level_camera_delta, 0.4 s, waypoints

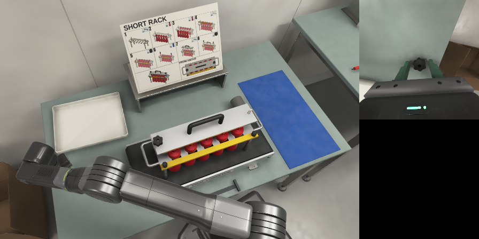R -465 1058 340, 0 100 0, -79 0 -61, 50. Base. Camera 1082, 1 87 50, 100 -1 0

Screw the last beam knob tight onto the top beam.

R499505500500500500460 B500500500
